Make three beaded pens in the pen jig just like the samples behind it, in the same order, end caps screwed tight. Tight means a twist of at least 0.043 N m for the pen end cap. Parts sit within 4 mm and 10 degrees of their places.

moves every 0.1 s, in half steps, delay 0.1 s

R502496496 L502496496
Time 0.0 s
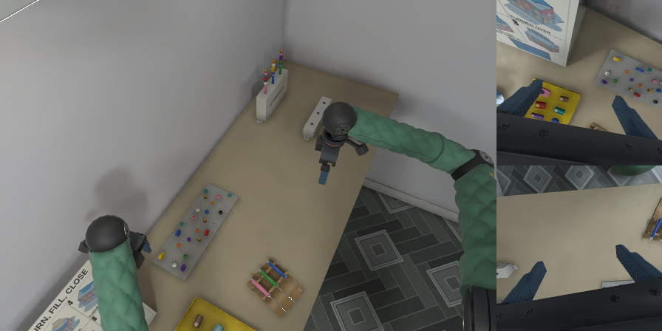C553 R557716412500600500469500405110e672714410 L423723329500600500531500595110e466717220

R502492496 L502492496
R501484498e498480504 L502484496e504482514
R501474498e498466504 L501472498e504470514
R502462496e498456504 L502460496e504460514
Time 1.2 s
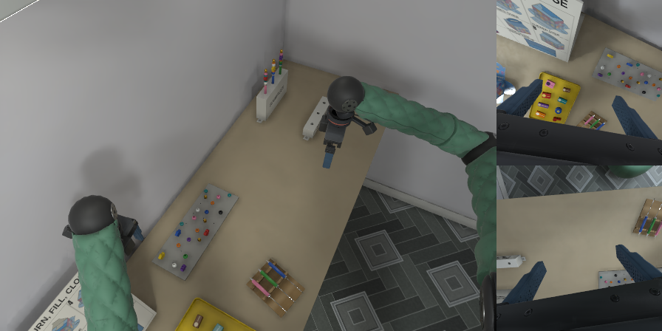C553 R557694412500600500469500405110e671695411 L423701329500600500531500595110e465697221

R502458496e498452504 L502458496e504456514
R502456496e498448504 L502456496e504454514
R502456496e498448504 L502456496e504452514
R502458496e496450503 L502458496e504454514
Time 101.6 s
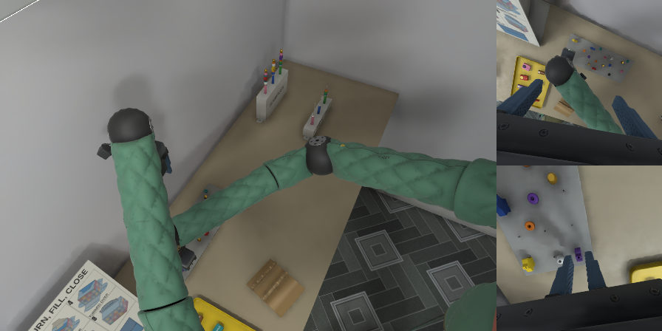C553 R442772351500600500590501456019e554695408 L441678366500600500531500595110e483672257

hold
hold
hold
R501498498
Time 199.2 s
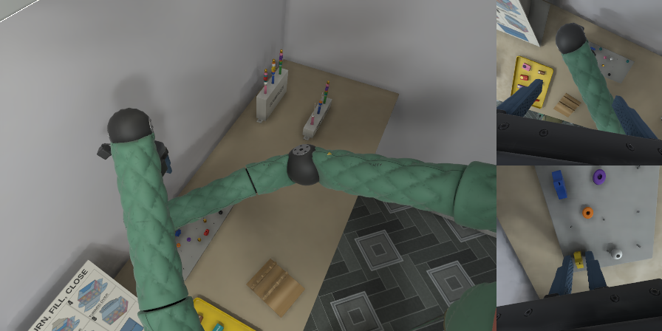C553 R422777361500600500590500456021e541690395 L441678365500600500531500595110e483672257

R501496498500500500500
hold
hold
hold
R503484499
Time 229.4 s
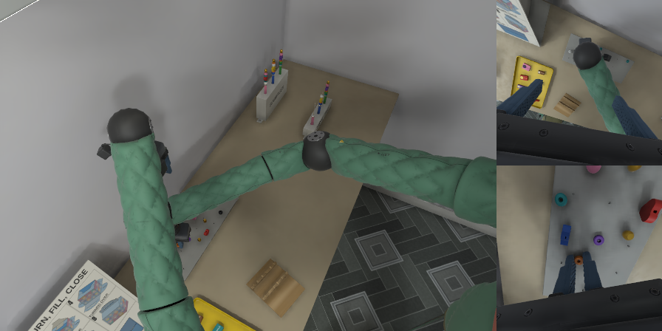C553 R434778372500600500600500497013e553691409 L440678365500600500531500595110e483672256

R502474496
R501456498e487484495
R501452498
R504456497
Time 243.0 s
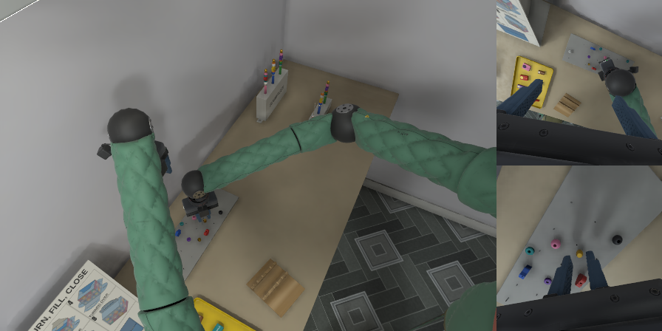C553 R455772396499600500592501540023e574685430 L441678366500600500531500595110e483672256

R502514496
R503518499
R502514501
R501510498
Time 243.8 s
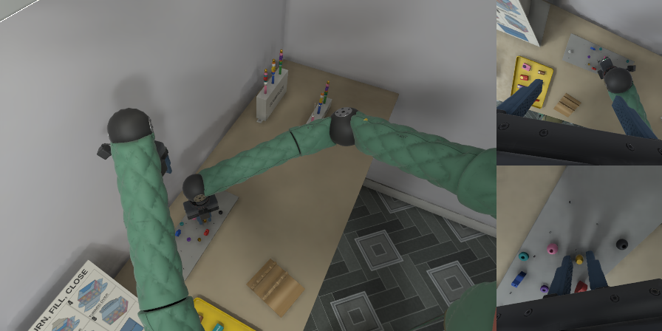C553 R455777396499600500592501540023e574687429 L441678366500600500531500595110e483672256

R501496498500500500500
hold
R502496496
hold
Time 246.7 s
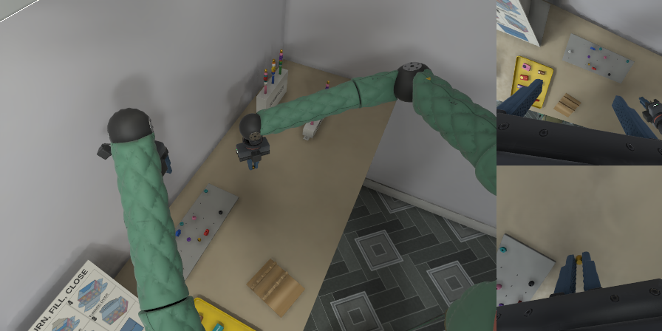C553 R501754443499600500594501535011e624666455 L441678366500600500531500595110e483672256

R572476570500504500500
R572476570
R572474570501502498500
R572474570501502498500
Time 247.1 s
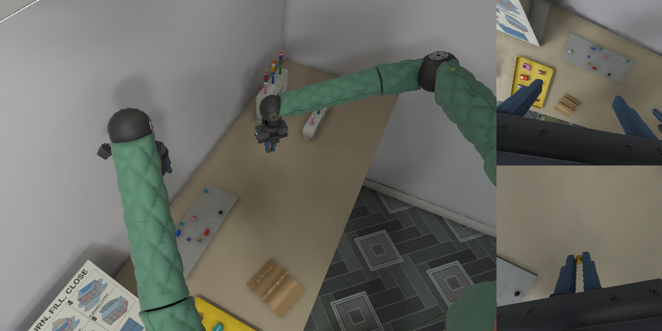C553 R517749459499600500595501532011e640658458 L441678366500600500531500595110e483672256

R575474572500504500500
R573476568500504500497
R573476568500502500497
R573476568500502500500
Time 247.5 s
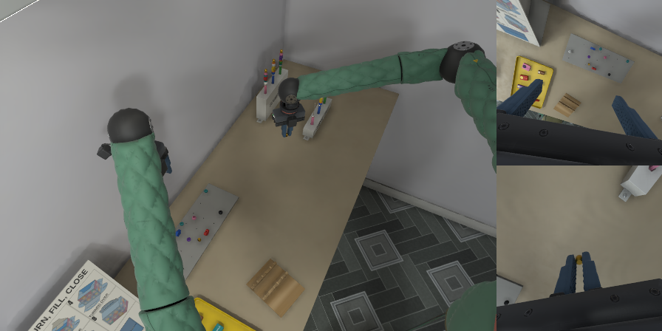C553 R533745475499600500595501530011e654651458 L441678366500600500531500595110e483672256

R571474567500504500500
R570474569
R570476569500502500500
R573478571
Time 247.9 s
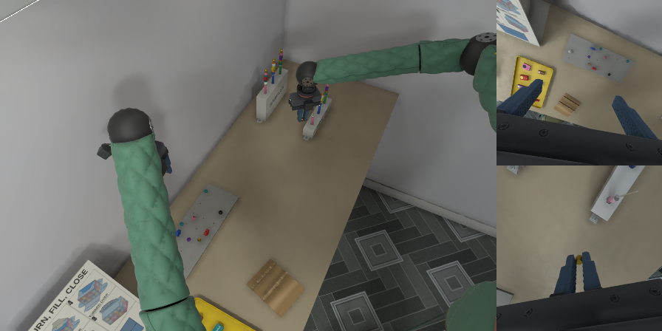C553 R549740491499600500596501528011e666644457 L441678365500600500531500595110e483672256

R573476571501504498500
R571474572
R564476571502502501500
R553484578502504501500
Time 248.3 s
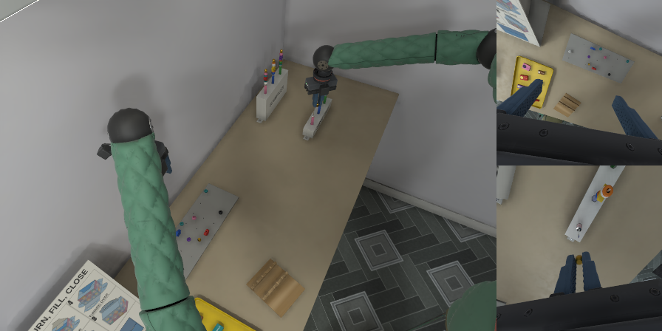C553 R564736507500600500596500527011e674639456 L441678366500600500531500595110e483672256

R535490582500504500497
R513496568
R500500547
R497498523
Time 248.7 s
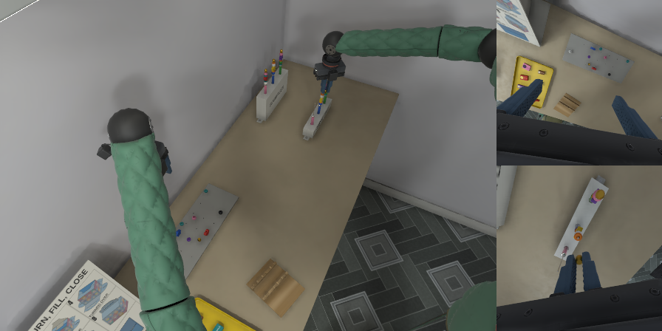C553 R572734525499600499597501525011e673639456 L441678365500600500531500595110e483672256

hold
R502494496502500501497
R503494495502500501497
R502496496
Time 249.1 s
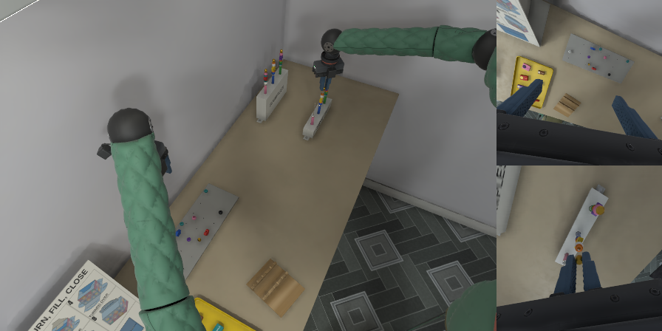C553 R572734528499600500597501524011e672640456 L440678366500600500531500595110e483672256

hold
hold
hold
R500506504
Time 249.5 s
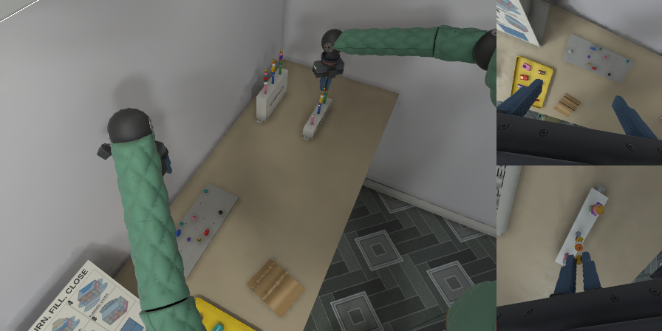C553 R572734528499600500597501524011e672640456 L441678366500600500531500595110e483672256

R499514511e460524508
R501510507
R501498503500500500497
hold
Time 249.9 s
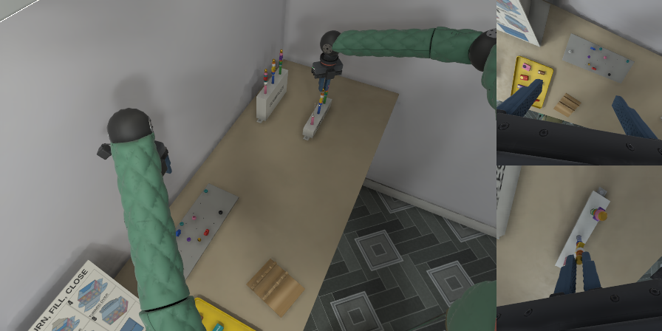C553 R571737530499600500597501524011e669641457 L440678366500600500531500595110e483672256

hold
hold
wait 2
R501498494
R501502494
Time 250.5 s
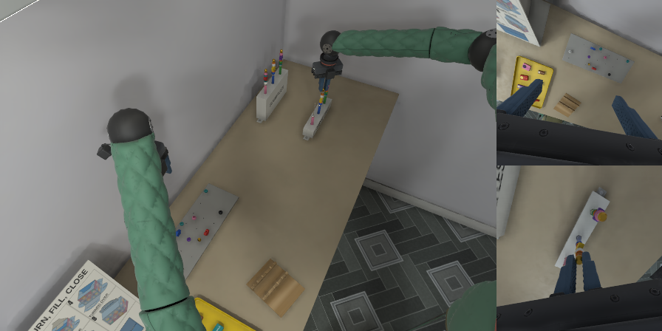C553 R571737530500600500597501525011e669642457 L441678365500600500531500595110e483672256

R503504495
R504504493
R503502495
R502500496
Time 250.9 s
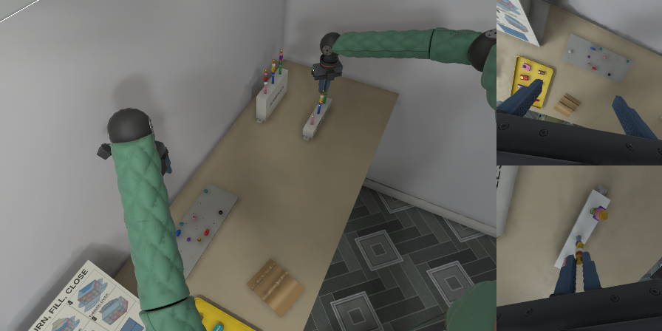C553 R571739529500600500597501525011e669642457 L441678366500600500531500595110e483672256

hold
hold
R499496497
hold
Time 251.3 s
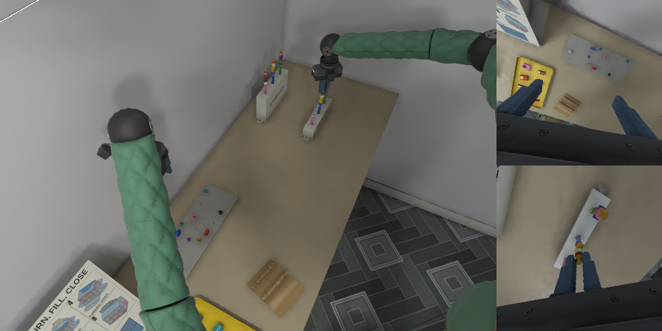C553 R571740529500600500597501525011e669642457 L441678365500600500531500595110e483672256

hold
R502498496
R502502496502508501497
R500500496502546501500
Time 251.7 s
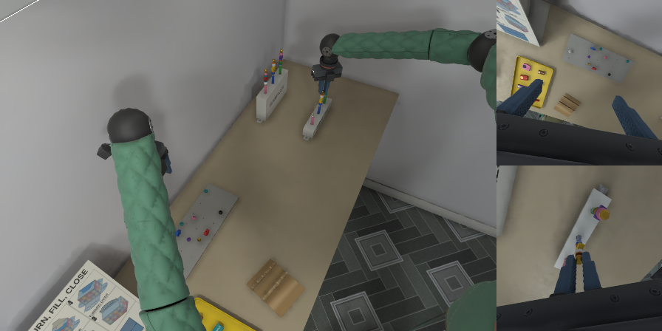C553 R571740529499600500597501524011e669642457 L441678365500600500531500595110e483672256

R502500496500584500500
R502500496498604499500
R502500496500608500500
R502500496500608500500
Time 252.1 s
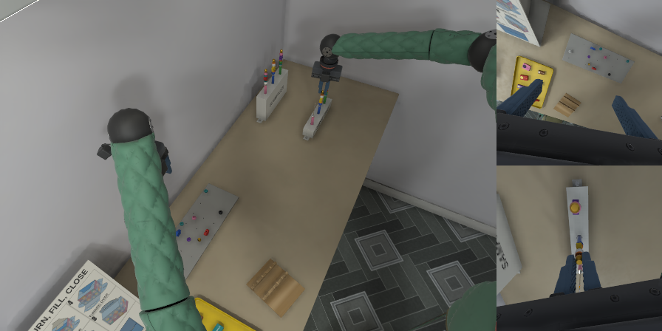C553 R571740529499600500593501463011e669642457 L441678365500600500531500595110e483672256

R502500496500608500500
R502500496500606500500
R502500496500606500500
R502500496500606500500
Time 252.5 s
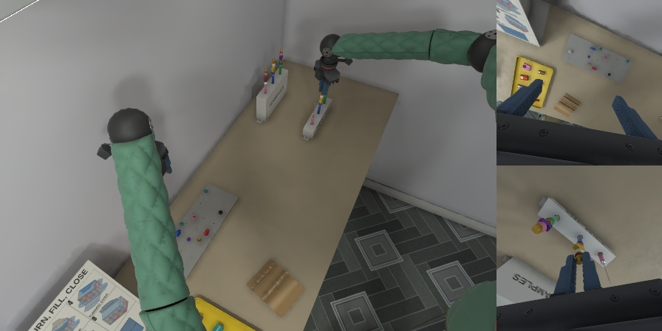C553 R571740529500600501536501407011e669642457 L441678365500600500531500595110e483672256

R501500498500608500500
R501500498500608500500e476514503
R502500496500606500500
R502500496500608500500
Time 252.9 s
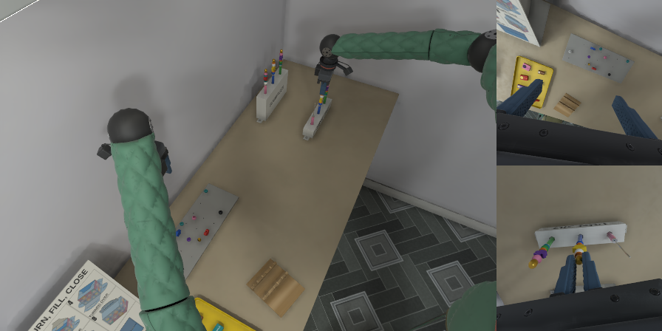C553 R571740529500600501458501409011e669642457 L441678365500600500531500595110e483672256

R502500496500608500500
R502500496500608500500
R502500496500606500500
R502500496500606500500
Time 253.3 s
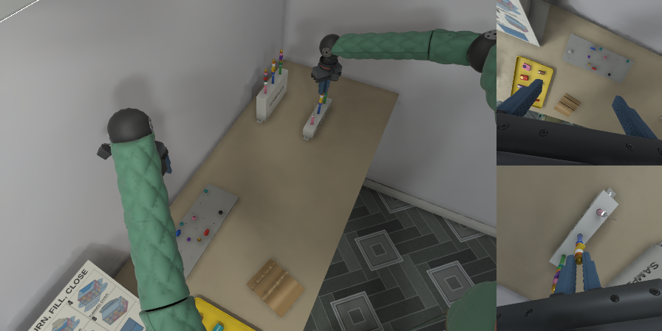C553 R571740529501600500405501469011e669643457 L441678365500600500531500595110e483672256

R502500496502606501500
R501500498502608501500
R501500498500606500500
R502500496500606500500e472512506
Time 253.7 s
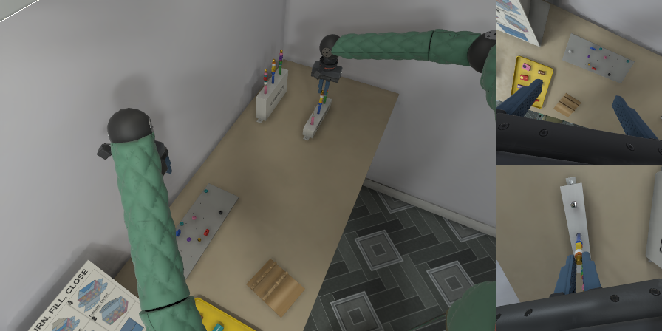C553 R571740529500600500412500547011e669643457 L441678365500600500531500595110e483672256

R502500496500608500500
R501498498502604501500
R502498496502604501500
R502498496499606502500
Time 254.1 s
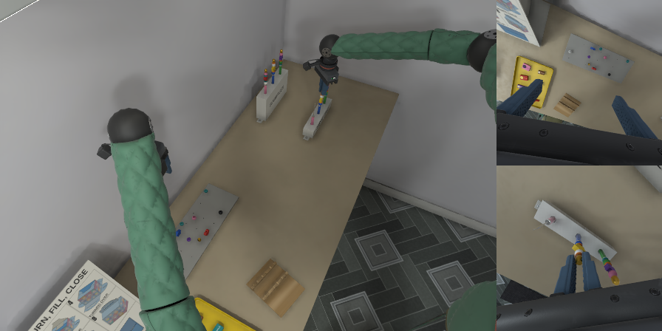C553 R571740529500600500473500596011e669642457 L440678366500600500531500595110e483672256

R502498496500600500500
R502498496500564500500
R502498496
hold
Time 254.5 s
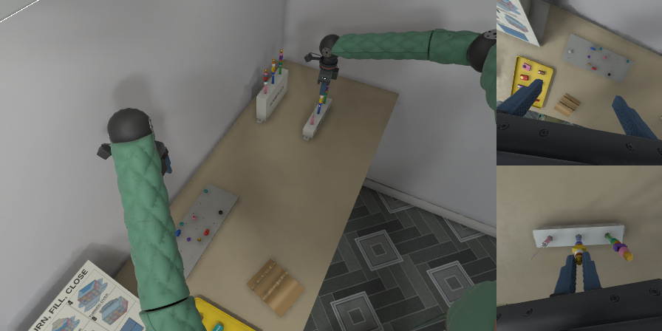C553 R571740529500600499530501595011e669642457 L441678365500600500531500595110e483672256

hold
R502496496502500501509
R502494496502492501500
R502494496500456500500
R502494496500416500500
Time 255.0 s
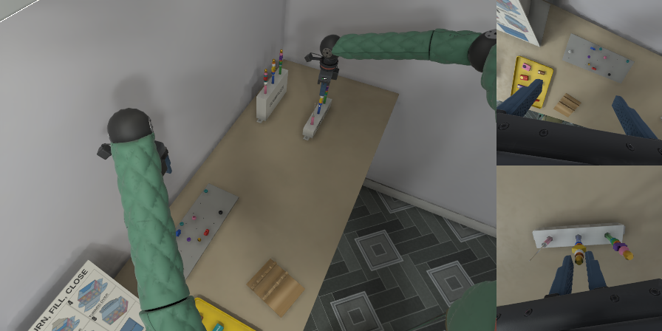C553 R571740529499600500529500596020e669642457 L440678366500600500531500595110e483672256

R502494496500400500500
R501494498500396500500
R501496498500396500500
R502496496502398501500
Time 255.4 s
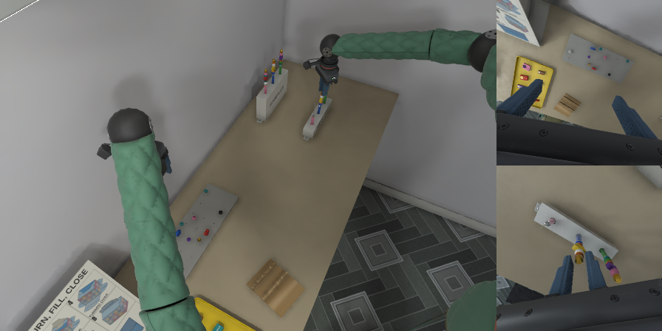C553 R571740529500600499460500592020e669642457 L441678365500600500531500595110e483672256

R502496496502398501500
R501496498501396498500
R501496498501396498500e469512506
R501496498500396500500
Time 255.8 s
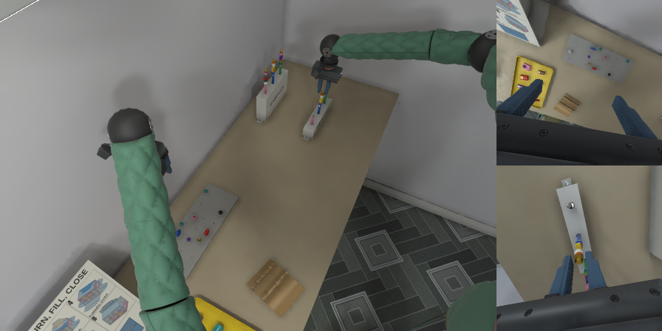C553 R571740529500600500407500537020e669643457 L441678365500600500531500595110e483672256

R501492498500392500500
R503496495500394500500
R502496496500398500500
R502496496500398500500
